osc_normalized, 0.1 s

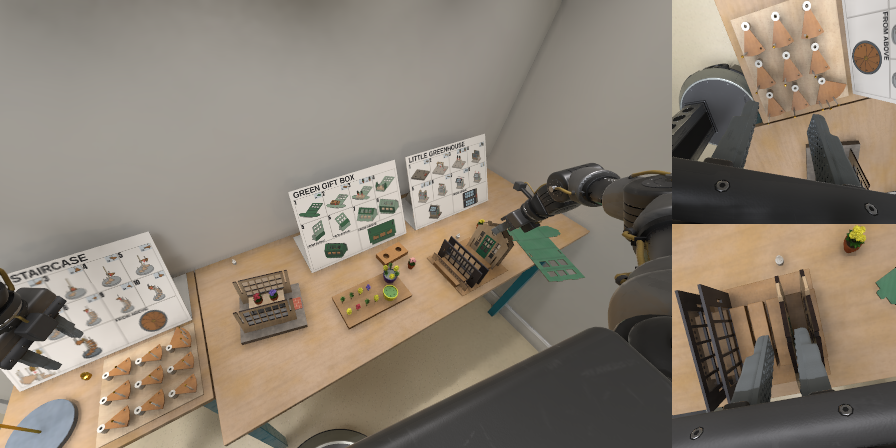R 494 -742 164, 37 5 -93, 11 -99 -1, 20. L 461 382 295, 0 0 -100, 92 -38 0, 44. Base. Head -20 46. Camera 126 -28 795, 66 -24 -72, -35 -94 0

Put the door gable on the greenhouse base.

[0.001, -0.001, -0.025, 0.000, 0.000, 0.000, 0.62, 0.000, 0.000, 0.000, 0.000, 0.000, 0.000, 0.19, 0.000, 0.000, 0.000, 0.000, 0.000]
